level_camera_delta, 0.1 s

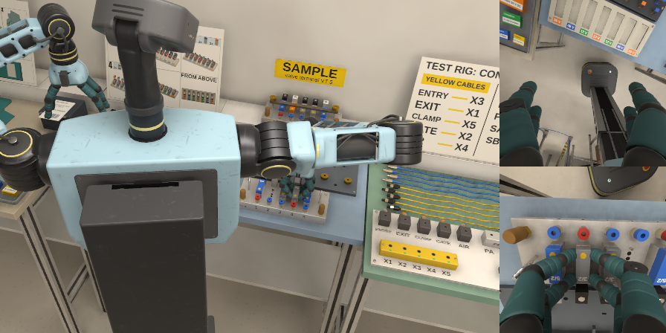R 176 943 974, 0 100 0, -98 0 19, 12, tips 19 -13 130, 19 15 130, -19 14 130, -19 -15 130. L -400 651 942, 0 100 0, 99 0 11, 112, tips 19 66 131, 19 -66 131, -19 -66 131, -19 66 131. Base. Camera 992, 3 66 75, 100 -4 0

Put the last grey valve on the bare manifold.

R500501500500500500488t500508497i500486494m500487495r500514494 L500500500 B500500500
